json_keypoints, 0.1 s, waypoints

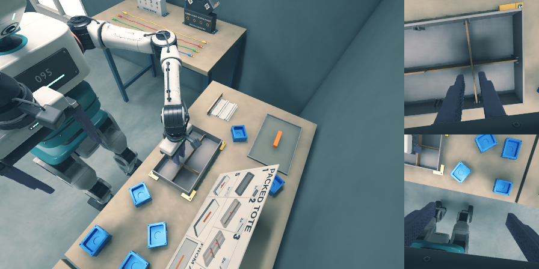R 413 -154 1221, 0 0 -100, 0 -100 0, 128. L 532 83 939, 0 0 -100, -4 -100 0, 26. Base. Camera 746 -200 1629, -22 51 -83, 89 46 4
{"right": {"points": [412.6, -154.0, 1341.0, 412.7, -79.9, 1221.1, 412.6, -227.9, 1220.9]}, "left": {"points": [531.2, 82.7, 1058.9, 530.8, 60.0, 938.9, 532.5, 105.7, 939.0]}, "base": [0.0, 0.0, 0.000]}

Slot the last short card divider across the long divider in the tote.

{"right": {"points": [412.6, -153.6, 1341.7, 412.7, -79.6, 1221.8, 412.7, -227.6, 1221.7]}, "left": {"points": [530.7, 97.7, 1073.1, 529.2, 73.1, 953.1, 532.0, 122.8, 953.1]}}
